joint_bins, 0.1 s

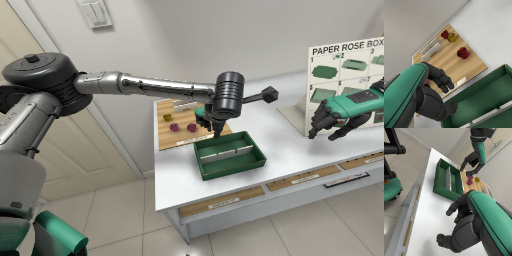R joints 99 43 -80 66 129 -89 -84, 573 -176 876, -5 13 -99, -31 94 14, 25, tips 14 19 125, 15 75 125, 7 43 74, -10 40 66, -22 40 59. L joints 116 40 -100 120 61 -99 111, 509 123 870, 1 3 -100, -83 -55 -2, 23, tips 15 -28 125, 24 -66 126, 6 -66 126, -10 -40 66, -22 -39 60. Torso joints 149. Base. Head 23 29. Camera 194 36 1192, 65 34 -68, 38 -92 -10

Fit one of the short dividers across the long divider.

127 128 128 128 128 128 128 67 128 128 128 128 128 128 128 128 128 128 128 128 128 128 128 128 138 126 124 124 134 118 61 128 128 128 128 128 128 128 128 128 128 128 128 128 128 128 129 128 128 128 128 128
